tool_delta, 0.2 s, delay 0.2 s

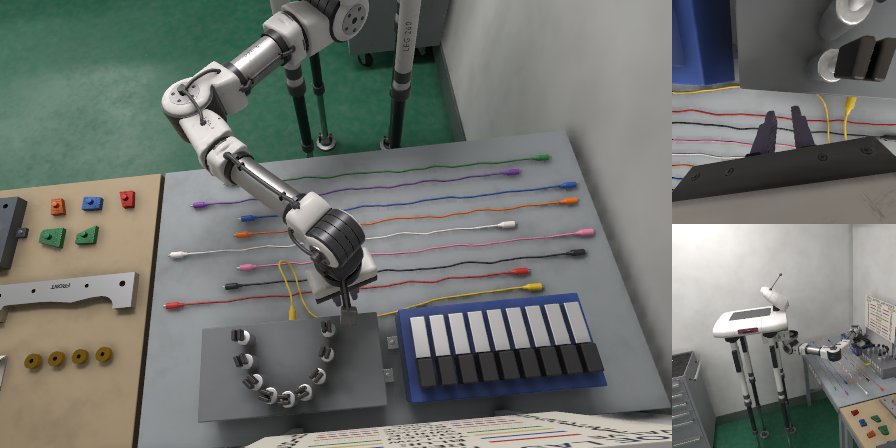R -28 730 160, 2 99 -15, -93 -4 -38, 22. Base. Camera 824, -6 92 39, 100 6 0

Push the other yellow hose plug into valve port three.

R535391502501502456500 B500500500
